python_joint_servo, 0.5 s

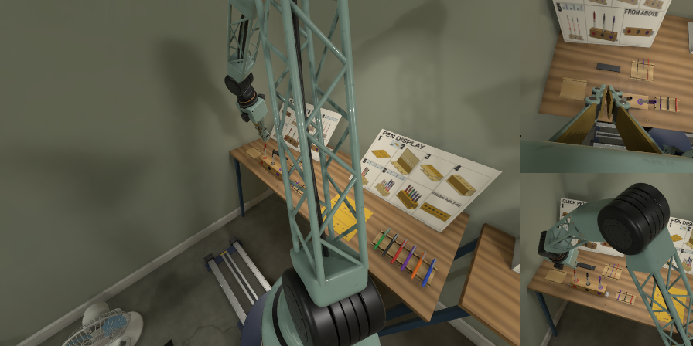R joints 21 28 111 -40 38 100, 676 -393 194, 1 -42 -91, -100 -1 -1, 3. Torso joints 7. Camera 45 157 684, 58 -47 -67, -63 -78 0
arm.servo_j([0.370, 0.493, 1.934, -0.696, 0.660, 1.745])
arm.gripper.move(0.003)
torso.move(0.007)

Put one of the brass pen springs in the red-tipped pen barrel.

arm.servo_j([0.372, 0.501, 1.933, -0.693, 0.663, 1.746])
arm.gripper.move(0.000)
